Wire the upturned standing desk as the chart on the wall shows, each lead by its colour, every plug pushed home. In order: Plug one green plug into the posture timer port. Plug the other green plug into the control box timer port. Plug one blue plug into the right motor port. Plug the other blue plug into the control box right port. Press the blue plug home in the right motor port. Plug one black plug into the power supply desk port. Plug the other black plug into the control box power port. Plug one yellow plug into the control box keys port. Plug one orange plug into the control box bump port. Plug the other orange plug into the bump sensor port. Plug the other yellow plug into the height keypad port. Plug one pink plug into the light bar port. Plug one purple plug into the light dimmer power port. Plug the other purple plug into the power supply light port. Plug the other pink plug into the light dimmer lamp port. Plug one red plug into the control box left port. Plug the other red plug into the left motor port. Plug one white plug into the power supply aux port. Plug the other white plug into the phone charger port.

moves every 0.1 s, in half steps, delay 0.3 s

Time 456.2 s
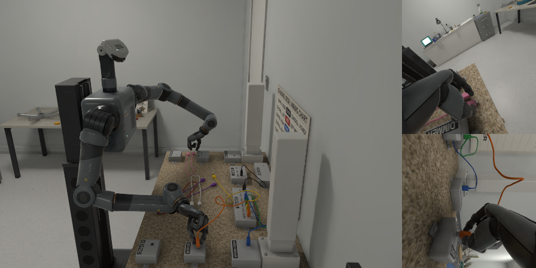C519 R499686487501554416595473484000t517534624i524557625m506545564r486543556e387663531 L489691722498599512599501513009t517471623i525436625m506456575r487460566e444600721

R493516498t506529487i498469482
R492516497
R492518497
R492518497t507527488
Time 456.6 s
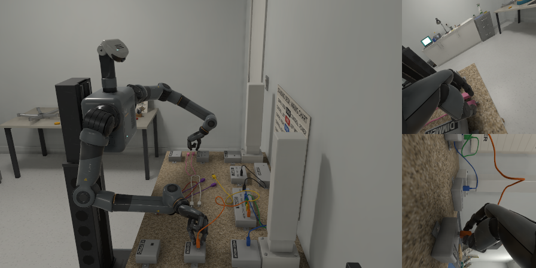C519 R499687488501554416595472484000t516536623i524557625m506545564r486543556e387663531 L489691722498599512599501513009t517471623i525436625m506456575r487460566e444600721

R492520497
R492522495
R493522494
R494520496501500504500
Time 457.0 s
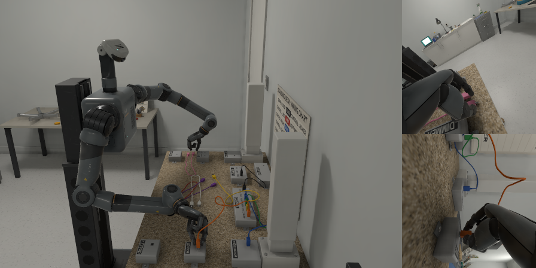C519 R499687488502553416595472484000t516537623i524558625m506545564r486543556e387663531 L489691722498599512599501513009t517471623i525436625m506456575r487460566e444600721

hold
hold
hold
hold
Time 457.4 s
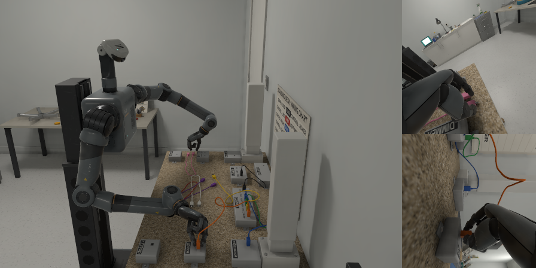C519 R499688488502553415595471484000t515538623i524558625m506545564r486543556e387663531 L489691722498599512599501513009t517471623i525436625m506456575r487460566e444600721

R492518495t509525489
R493518492
Rt505528487i497469483
R493518492
hold
R493518492
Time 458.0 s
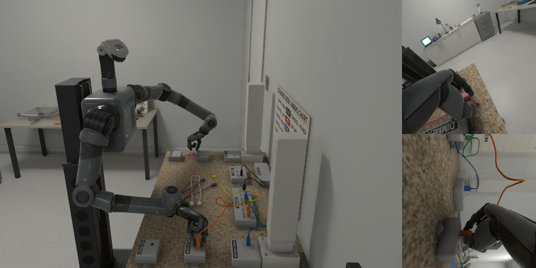C519 R499688488502553416595471484000t516538623i524558625m506545564r486543556e386663530 L489691722498599512599501513009t517471623i525436625m506456575r487460566e444600721

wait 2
R495512493
R497510493
R498508494t508526488
R499506496
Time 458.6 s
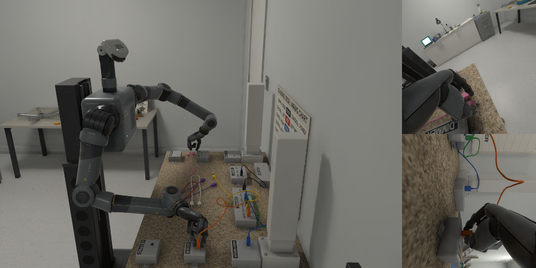C519 R499689488502554416595471484000t513539622i525559625m506545564r486543556e386663530 L489691722498599512599501513009t517471623i525436625m506456575r487460566e444600721

R499506496
R499506496501500502500
hold
hold
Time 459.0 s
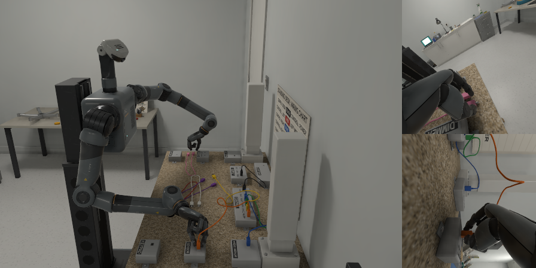C519 R499689488502554416595472484000t514538622i524558625m506545564r486543556e387663531 L489691722498599512599501513009t517471623i525436625m506456575r487460566e444600721

R499504496t507522491i498474488
R499502496t503509497i499490496
Rt500499500i500501500
Ri500501500
Rt500499500i500501500
Rt500498500i500501500
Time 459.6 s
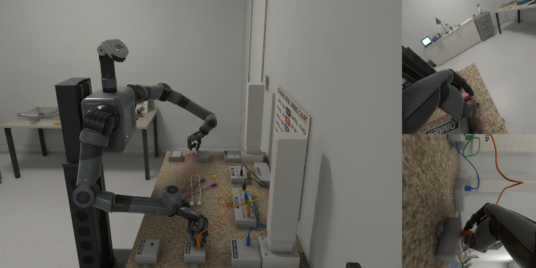C519 R499689488502554416595472484000t514537623i525559625m506545564r486543556e387663531 L489691722498599512599501513009t517471623i525436625m506456575r487460566e444600721

Rt500494500i500504500m500500501r500500501
Rt502492500i501506499m500499505r500499505
Rm500500506
Rt502497501i500501500m500500506r500499505
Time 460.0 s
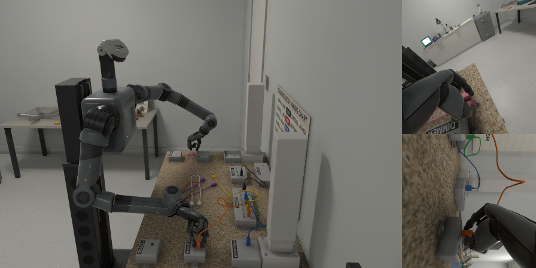C519 R499689487501554416595473484001t514535623i525561626m506545564r486543556e387663531 L489691722498599512599501513009t517471623i525436625m506456575r487460566e444600721

R501496508t501498501m500500506r500499505
R499492524i500499500m500499505r500499505
R498486544e498502511
R495478560e500500500
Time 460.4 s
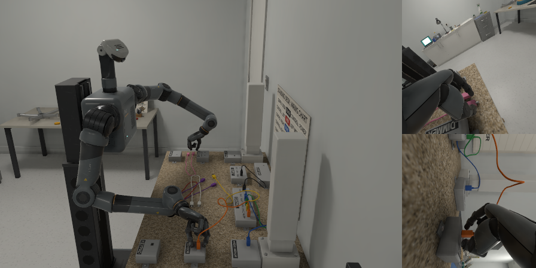C519 R499689487501554416595473484011t516528623i525567625m506545570r487541561e387663531 L489691722498599512599501513009t517471623i525436625m506456575r487460566e444600721

R496470572r500500501e504502499
R497466582e509504512
R497464587503498497500e510502505
R495462588510494492500e501500504
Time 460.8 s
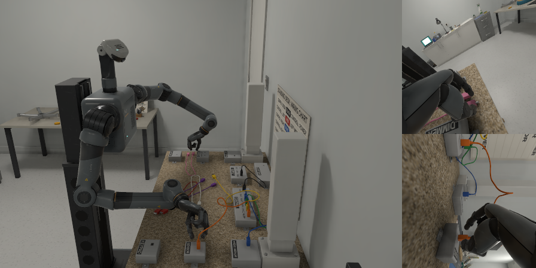C519 R499685498501554416595473484011t516527624i525566625m506543574r487540566e387663532 L489691722498599512599501513009t517471623i525436625m506456575r487460566e444600721

R495466581519490488500
R494470573525486486500
R495474566526484484500
R499478558526482484500
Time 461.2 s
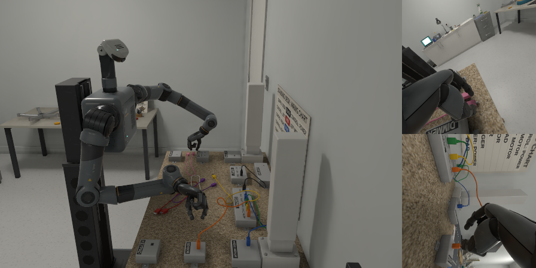C519 R498677516507558419594469486011t516527624i525566625m506543574r487540567e388664533 L489691722498599512599501513009t517471623i525436625m506456575r487460566e444600721

R499482552528482483500
R500484549528482485500
R499484548527482487500e479492491
R499486548527482487500
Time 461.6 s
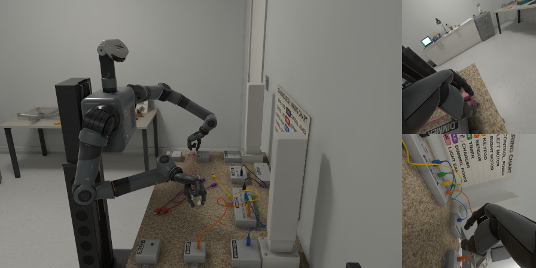C519 R498672531523571433591461491011t516527624i525566625m506543574r487540567e383663536 L489691722498599512599501513009t517471623i525436625m506456575r487460566e444600721

R500490545528482489500
R504492544530480488500
R505492545529480491500
R505492547529480493500
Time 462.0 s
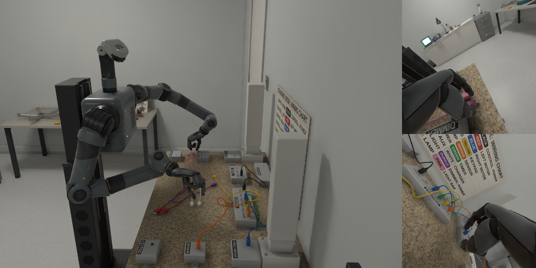C519 R499669542539579453588453494011t516527624i525566625m506543574r487540567e378661535 L489691722498599512599501513009t517471623i525436625m506456575r487460566e444600721

R505494547529478493500
R505496547528478496500
R505496547529478497500
R508496548528478500500
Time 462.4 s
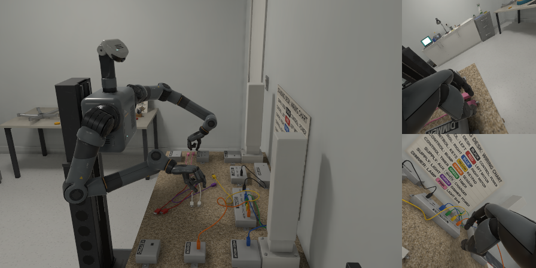C519 R500668552548584474586449495011t516527624i525566625m506543574r487540567e375660534 L489691722498599512599501513009t517471623i525436625m506456575r487460566e444600721

R509498552529478502500
R512498553527476504500
R513500555526476507500e539504463
R513500557527476509500
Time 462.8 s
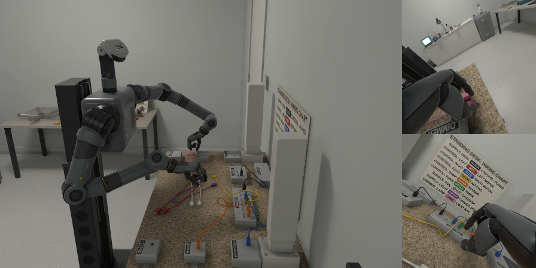C519 R502666565552585504585448499011t516527624i525566625m506543574r487540567e375659531 L489691722498599512599501513009t517471623i525436625m506456575r487460566e444600721

R513502561526476511500
R514502565523478515500
R518504568520478518500
R519508572519478521500
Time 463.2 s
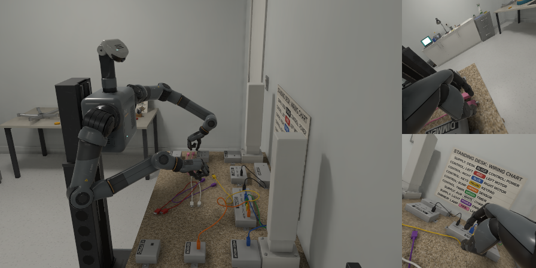C519 R504666578545584530588452504011t516527624i525566625m506543574r487540567e383660525 L489691722498599512599501513009t517471623i525436625m506456575r487460566e444600721

R521510578516480526500
R521510582513484529500
R520514586508488531500
R522518590504492533500
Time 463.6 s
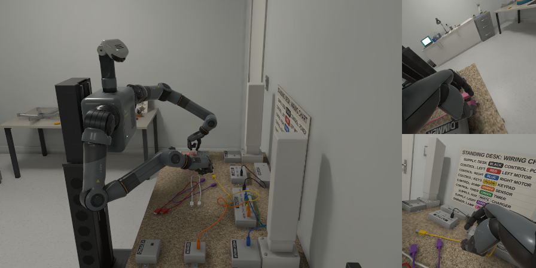C519 R507667592529584546592462511011t516527624i525566625m506543574r487540567e398662521 L489691722498599512599501513009t517471623i525436625m506456575r487460566e444600721

R524524589501498532500
R525528587499504530500e580492557
R524536585496508527500e590480534
R526544578494510524500e591470519
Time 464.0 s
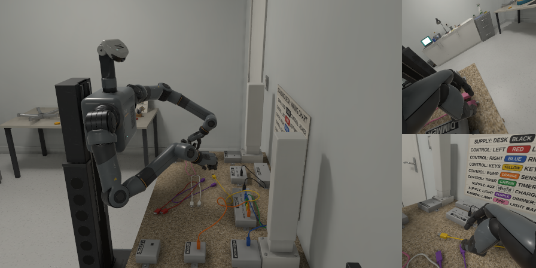C519 R512671613502584554597485518011t516527624i525566625m506543574r487540567e416663529 L489691722498599512599501513009t517471623i525436625m506456575r487460566e444600721

R523554564496510517500e575468512
R519562549497506508500e555472504
R512560530e539478496
R507548512e519488493
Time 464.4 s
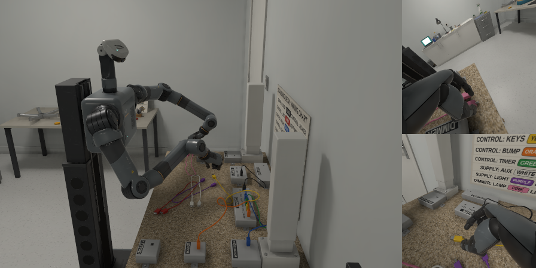C519 R517680631488585552599506513011t516527624i525566625m506543574r487540567e435660538 L489691722498599512599501513009t517471623i525436625m506456575r487460566e444601721

R503532501502502499500
R500514500
hold
hold
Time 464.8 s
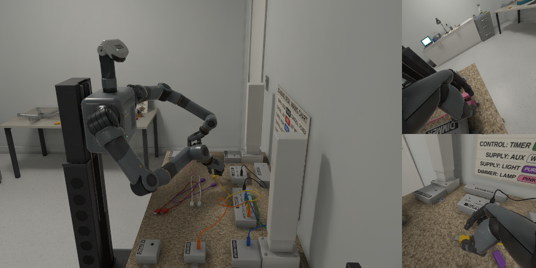C519 R519691637487585551599508511011t516527624i525566625m506543574r487540567e444655538 L489691722498599512599501513009t517471623i525436625m506456575r487460566e444600721

R499500498
R500502500
R500506500
R501510502
R501512502
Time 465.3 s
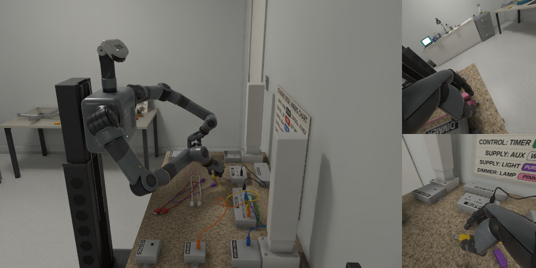C519 R519692637488585552599508510011t516527624i525566625m506543574r487540567e444655538 L489691722498599512599501513009t517471623i525436625m506456575r487460566e444600721

R501514502
R501516502
R501514502
R500512500
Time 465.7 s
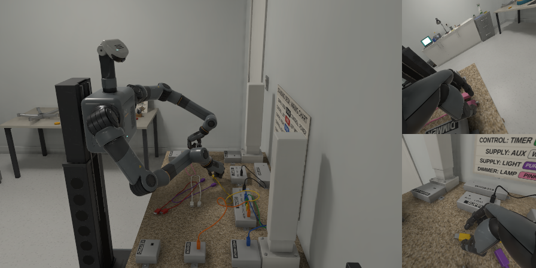C519 R520694637488585552599508510011t516527624i525566625m506543574r487540567e443655539 L489691722498599512599501513009t517471623i525436625m506456575r487460566e444600721

R502510499
hold
Rt500501500
hold
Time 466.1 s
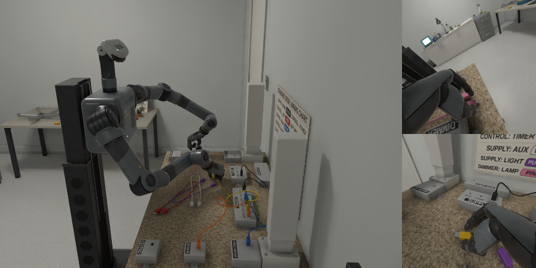C519 R520697638488585552599508511011t516527624i525566625m506543574r487540567e443656540 L489691722498599512599501513009t517471623i525436625m506456575r487460566e444600721

hold
Rt500506500i500496500
hold
Rt500507499i500495500
Rt500508499i500495500
Ri499495500
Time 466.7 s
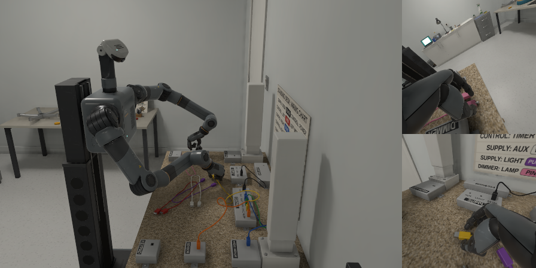C519 R520697637488585552599508511011t517526624i525565625m506543574r487540567e443656540 L489691722498599512599501513009t517471623i525436625m506456575r487460566e444600721

Rt499504500i500497500
Rt500508497i500493497r500500499
Rt501515495i499487494m500500497r500500497
Rt501522492i498482492
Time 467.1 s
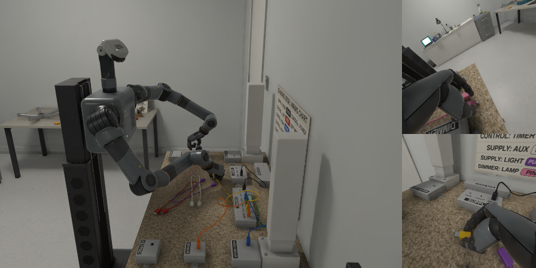C519 R520697638488585552599508511004t518530624i525560625m506543574r487540567e443656540 L489691722498599512599501513009t517471623i525436625m506456575r487460566e444600721

Rm500500497r500500497
Rt502520493m500500497r500500497
R501504497m500500497r500500497
R501500497m500500497r500500497
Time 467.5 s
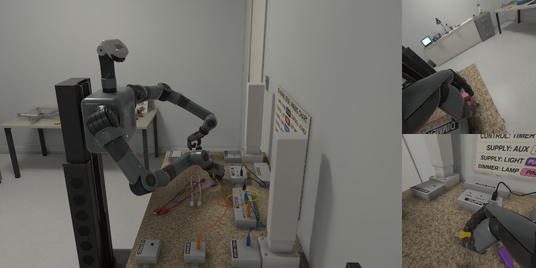C519 R520697638488585552599508511003t517531624i524557624m506544572r487540564e443656540 L489691722498599512599501513009t517471623i525436625m506456575r487460566e444600721

R501494497
R499486498m500500497r500501497
R498480501t504513496i499488495m500500497
R498484501t505508498i500493497m500500497r500501498
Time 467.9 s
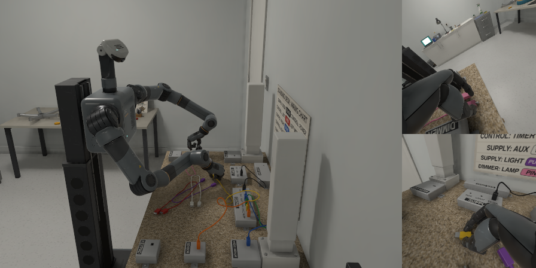C519 R520697638488585552599508511001t516533623i524558624m506544569r487540561e443656540 L489691722498599512599501513009t517471623i525436625m506456575r487460566e444601721

Rm500501498r500501498
Rm500501498
Rr500501499
R500498500
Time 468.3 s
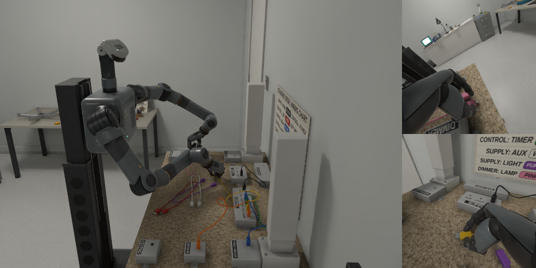C519 R520694638488585552599508510001t515533623i525558624m506544566r487541558e443656539 L489691722498599512599501513009t517471623i525436625m506456575r487460566e444600721

R500484500
R500466496e513492489
R501448487
R502434478501500497500
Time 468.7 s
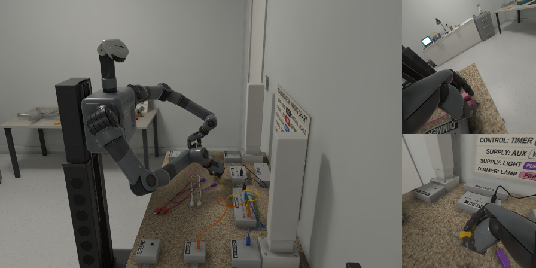C519 R520694638488585552599508510003t517533623i525559624m506545563r486543556e443656539 L489691722498599512599501513009t517471623i525436625m506456575r487460566e444600721

R501428459506500493500t502509498i499490497
R499430442510502487500
R496442429511506479500t502511497i499488496
R495452425513508472500t503514496i499487495
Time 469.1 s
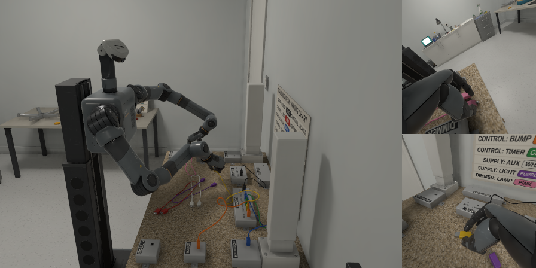C519 R520683635489585552599507510003t517533623i525559624m506545563r486543556e445654536 L489691722498599512599501513009t517471623i525436625m506456575r487460566e444601721

R490464424509510469500t503516495i499485494
R487474428505510468500t504517494i499483493
R487478432500510466500t504519493i499482492e426508458
R486480437497510465500
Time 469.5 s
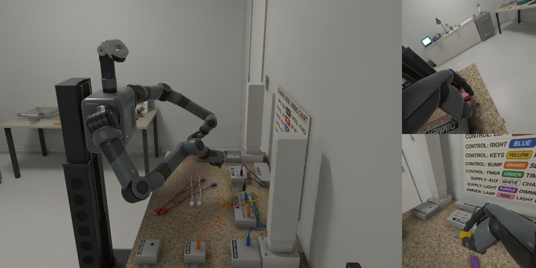C519 R520671623501582557600494507003t517532623i525559625m506545563r486543556e436656524 L489691722498599512599501513009t517471623i525436625m506456575r487460566e444601721

R484484437493508466500t504518494
R485488439488508468500
R486490441486508469500
R482494443482508470500
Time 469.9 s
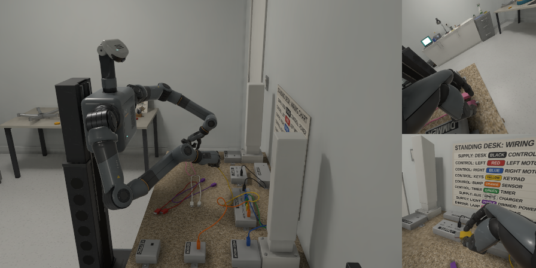C519 R518664606528577558594467499002t516533623i525558624m506545563r486543556e421658515 L489691722498599512599501513009t517471623i525436625m506456575r487460566e444600721

R481496445480506471500
R483496444478504472500e439494491
R484496446477504474500
R482496449475504475500
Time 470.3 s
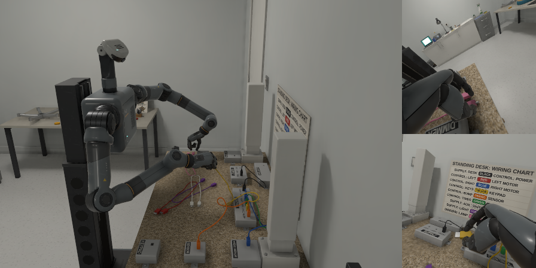C519 R515662593548574547584446499002t516533623i525558624m506545563r486543556e405658512 L489691722498599512599501513009t517471623i525436625m506456575r487460566e444601721

R481494451472502477500
R483494451471500479500
R485494450471498481500t505515495i499484493
R485494450471496481500t505517494i498482492
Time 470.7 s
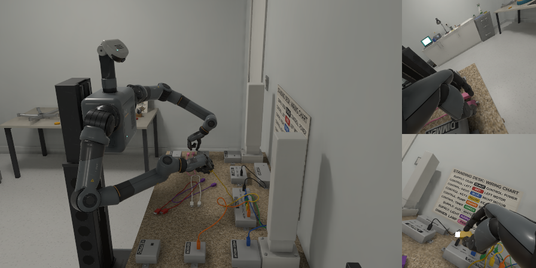C519 R511661581563570533572431507002t516533623i525558624m506545563r486543556e392657511 L489691722498599512599501513009t517471623i525436625m506456575r487460566e444601721

R484496453471496481500t505518494
R482498453470496484500
R482500453469494486500
R483498451469492486500t505516495i499484494
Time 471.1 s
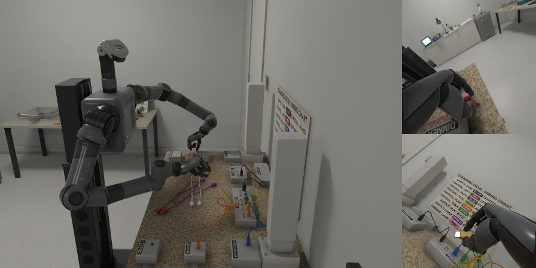C519 R508659570573566518561425524002t517533623i525558624m506545563r486543556e382654510 L489691722498599512599501513009t517471623i525436625m506456575r487460566e444601721

R483500451469490486500t505518494i499483493e456498543
R481500451468490489500t505519494i499482492e461498539
R479500450469490491500
R478500448469488491500
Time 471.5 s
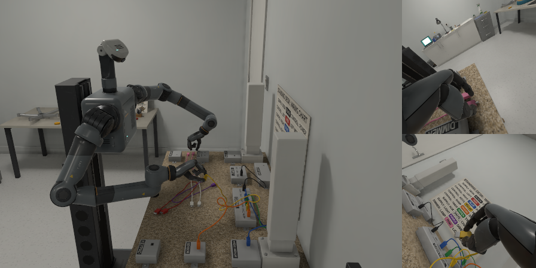C519 R504659559580560507551427544002t517533623i525558624m506545563r486543556e372652515 L489691722498599512599501513009t517471623i525436625m506456575r487460566e444601721

R475498447469484493500t504517494i498483493
R475498445470484494500t504519493i498482492
R474496444470484494500
R473496442470482494500
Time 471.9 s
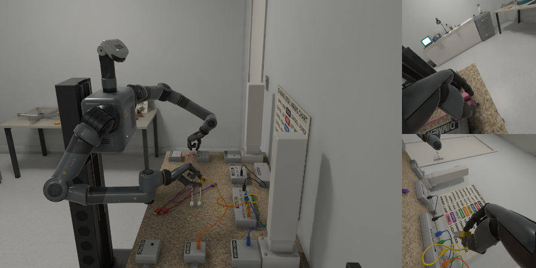C519 R499659548584555500541436565002t517533623i524558624m506545563r486543556e364651521 L489691722498599512599501513009t517471623i525436625m506456575r487460566e444601721

R473496440471480496500t505513496i499487495
R469500435473480497500t505514496i499485494
R462502429474480499500t505517495i499483493
R457502422476480499500t504519494i498481492
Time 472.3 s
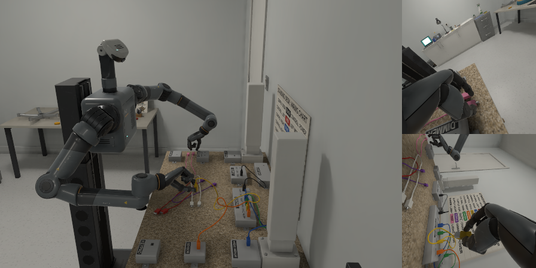C519 R494659537586551499531450580002t517533623i525558624m506545563r486543556e361646516 L489691722498599512599501513009t517471623i525436625m506456575r487460566e444601721

R454504419481484501500t504519493
R453506424487490501500
R471504453
hold
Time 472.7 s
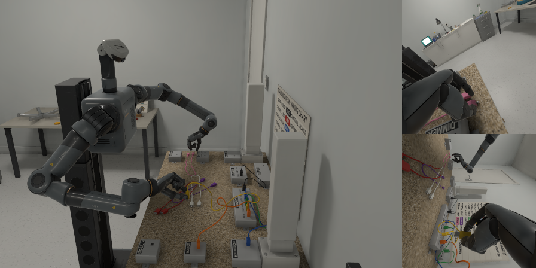C519 R485659520587550503515469594002t518533624i525558624m506545563r486543556e357639511 L489691722498599512599501513009t517471623i525436625m506456575r487460566e444600721

R502502499t504516495i499484493
Rt503510497i499490496
R500500500t503508498i499492497
hold
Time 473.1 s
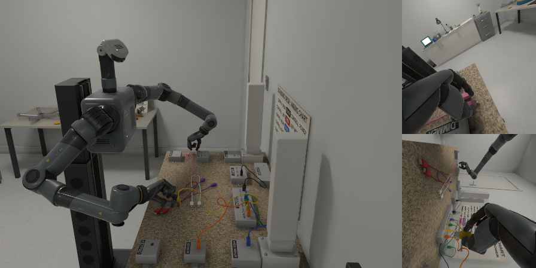C519 R478659510587550504511474596002t517533623i524558625m506545563r486543556e355636510 L489691722498599512599501513009t517471623i525436625m506456575r487460566e444600721

hold
hold
hold
hold
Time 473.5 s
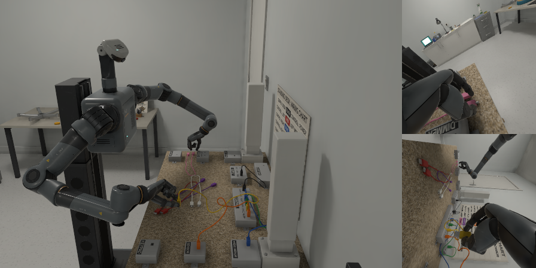C519 R479660510586550504511474596003t518532623i525559625m506545563r486543556e355636510 L489691722498599512599501513009t517471623i525436625m506456575r487460566e444600721

hold
hold
hold
hold
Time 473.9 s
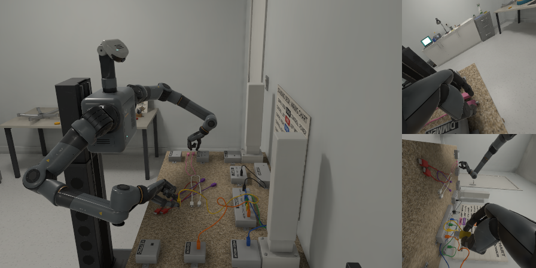C519 R479659510586550504511474596003t518532624i525559625m506545563r486543556e355636510 L489691722498599512599501513009t517471623i525436625m506456575r487460566e444600721

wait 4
R475506469
R448514438
R434520429
R434524435t502511497i499489496
R436538445t502513496i499488495
